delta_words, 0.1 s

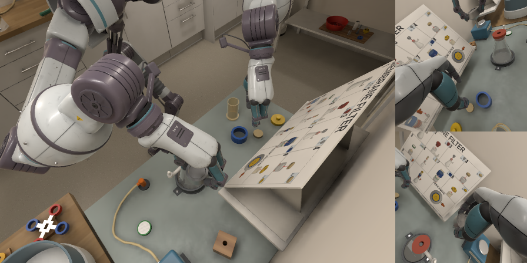R -39 437 216, 0 100 -1, 90 0 -43, 41, tips 22 26 153, 30 87 154, 5 88 154. L 124 530 449, 0 100 1, -9 -1 100, 33, tips 21 -21 153, 22 -95 155, 9 -54 93. Camera 1525, -7 80 59, 100 9 0

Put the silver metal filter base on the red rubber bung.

R left 15 up 7 away 32 ccw 1 close 15t501515497i500490498m500494498 L right 0 open 1t500500500i500500500m500500500
